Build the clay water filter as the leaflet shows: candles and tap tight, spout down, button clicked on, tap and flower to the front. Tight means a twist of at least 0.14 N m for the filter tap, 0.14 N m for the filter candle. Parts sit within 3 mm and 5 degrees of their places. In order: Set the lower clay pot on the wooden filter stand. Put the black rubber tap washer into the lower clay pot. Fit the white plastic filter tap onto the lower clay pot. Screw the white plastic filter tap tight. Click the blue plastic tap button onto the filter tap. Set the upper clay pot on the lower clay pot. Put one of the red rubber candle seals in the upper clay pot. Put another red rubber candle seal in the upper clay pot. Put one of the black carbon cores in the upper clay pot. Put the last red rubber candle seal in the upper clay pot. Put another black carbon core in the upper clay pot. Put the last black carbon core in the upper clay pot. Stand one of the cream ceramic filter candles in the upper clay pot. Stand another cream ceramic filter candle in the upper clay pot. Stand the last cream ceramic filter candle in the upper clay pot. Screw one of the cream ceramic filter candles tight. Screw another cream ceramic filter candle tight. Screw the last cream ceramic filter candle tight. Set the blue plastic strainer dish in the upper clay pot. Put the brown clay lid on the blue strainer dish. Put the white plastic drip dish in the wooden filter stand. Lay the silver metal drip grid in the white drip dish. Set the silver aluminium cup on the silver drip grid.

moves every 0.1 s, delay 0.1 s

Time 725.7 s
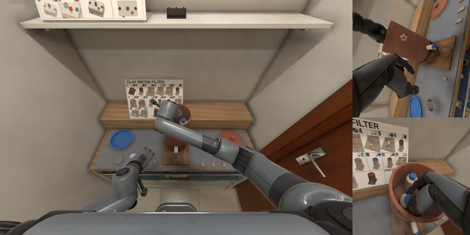C550 R491636359465593508564518574008t512527623i525559626m506545564r486543556e565605287 L461657308468588535443511419020t517479624i526428625m506456574r487460566e392598219 E500550

hold
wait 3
R500502499498501500500
Rt516530489i498467482
hold
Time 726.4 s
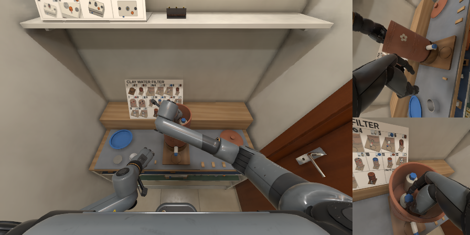C550 R491636359465593507564518575009t513526623i525559626m506545564r486543556e565605288 L461657308468588535443511419020t517479624i526428625m506456574r487460566e392598219 E500550

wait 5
Rt511522494i498476489
Rt504506499i499493498
Rt500499500i500501500
Rt500499500i500501500
Rt501498500i500502500
R501502499t501498500i500502500
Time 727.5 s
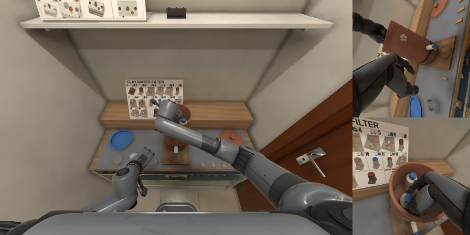C550 R491636358464593507564519574013t512524623i525561626m506545564r486543556e565605288 L461657308468588535443511419020t517479624i526428625m506456574r487460566e392598219 E500550

Rt502494500i501507499m500499502r500499502e502498502
Rt503493500i501512498m500500506r500499505
Rt503497500i501511498m500498507r500500506
Rt503500500i501505499m500499507r500499505
Ri500499500m500500505r500499505
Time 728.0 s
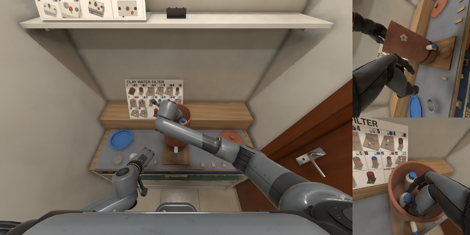C550 R491637358465593506565519574022t515519623i526572624m506543570r487542561e565605288 L461656308468588535443511419020t517479624i526428625m506456574r487460566e392598219 E500550

Rt502501501i500497501m500501504
Rt502500501r500499503
hold
Ri500499500
